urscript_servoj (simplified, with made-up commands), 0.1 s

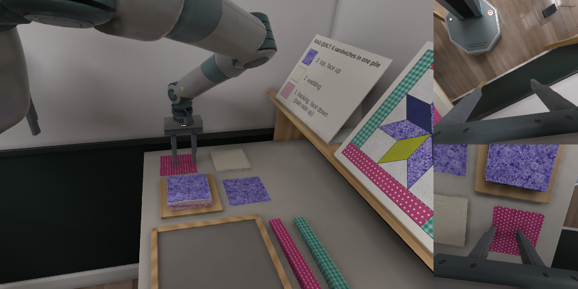R joints 71 28 -113 78 -102 56 -143, 618 -196 19, 0 0 -100, -34 94 0, 54. L joints 26 43 -34 128 56 -115 55, 443 277 193, 0 0 -100, 0 100 0, 128. Torso joints 856. Base. Camera -222 -438 598, 85 13 -51, 15 -99 1
right: servoj([1.2466, 0.4813, -1.9788, 1.3563, -1.7718, 0.9746, -2.4957])
right: rq_move(148)
left: servoj([0.4478, 0.7449, -0.5908, 2.2345, 0.9704, -2.0060, 0.9555])
left: rq_move(0)
set_torso([0.856])
set_base([0.000, 0.000, 0.0000])

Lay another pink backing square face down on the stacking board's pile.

right: servoj([1.2426, 0.4752, -1.9848, 1.3497, -1.7852, 0.9680, -2.4907])
set_base([0.000, 0.000, 0.0005])
